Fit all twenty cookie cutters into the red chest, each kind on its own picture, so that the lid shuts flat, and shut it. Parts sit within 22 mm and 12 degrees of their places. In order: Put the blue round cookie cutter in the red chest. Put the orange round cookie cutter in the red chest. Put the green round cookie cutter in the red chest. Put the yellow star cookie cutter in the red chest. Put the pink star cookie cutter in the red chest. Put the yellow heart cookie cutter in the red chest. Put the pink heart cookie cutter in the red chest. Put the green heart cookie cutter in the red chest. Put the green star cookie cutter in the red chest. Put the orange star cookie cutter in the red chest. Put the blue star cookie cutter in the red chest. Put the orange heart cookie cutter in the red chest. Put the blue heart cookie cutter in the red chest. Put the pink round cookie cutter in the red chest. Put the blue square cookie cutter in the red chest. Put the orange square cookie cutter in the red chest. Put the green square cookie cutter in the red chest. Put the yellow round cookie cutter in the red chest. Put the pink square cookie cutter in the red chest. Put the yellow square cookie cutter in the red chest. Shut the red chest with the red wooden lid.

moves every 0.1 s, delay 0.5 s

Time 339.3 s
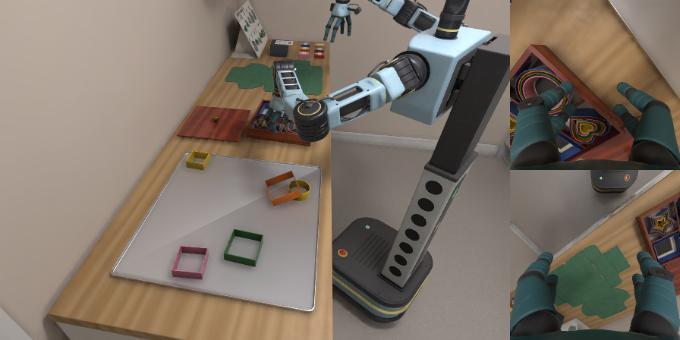C539 R597603628499600501429500430112t519434631i519566631m481566631r481434631e666580617 L528657524502600500415502447059t518538631i519462631m481462631r481538631e542609449

L500498551501502501500
L500499550501502501500
L499499549
L497500547501502502500
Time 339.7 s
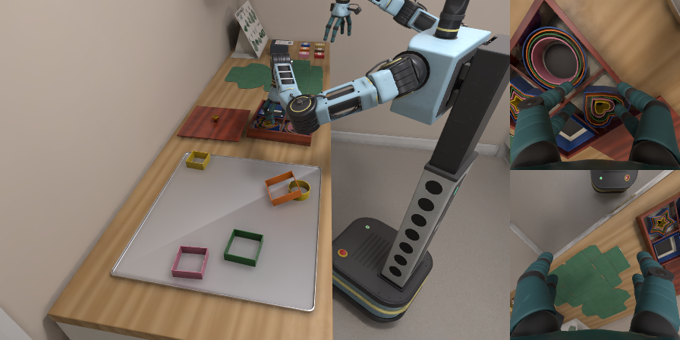C539 R597603628499600500429500430112t519434631i519566631m481566631r481434631e666580617 L527657543502600500414502449059t518538631i519462631m481462631r481538631e540614469

L497499542
L497499534
L498500524501501501500
L498501515
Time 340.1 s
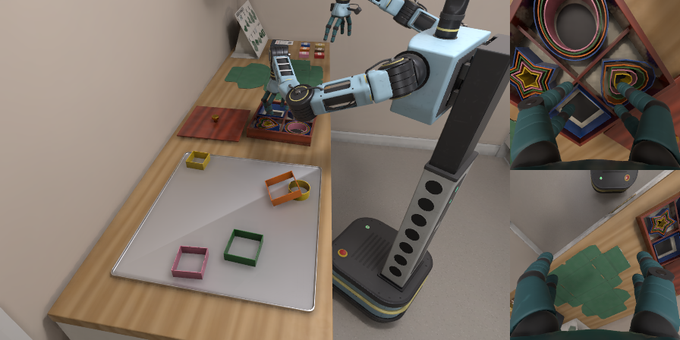C539 R597603628499600500429500430112t519434631i519566631m481566631r481434631e666580617 L527657561503600500413502451059t518538631i519462631m481462631r481538631e542614487

L498502507
L498502502
L499503499
L499505498
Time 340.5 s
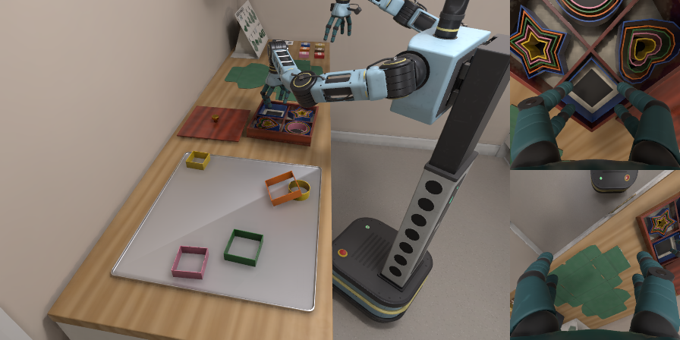C539 R597603628499600500429499430112t519434631i519566631m481566631r481434631e666580617 L526657576502600499412502452059t518538631i519462631m481462631r481538631e547610503

L500506498
L500506498
hold
L501502499
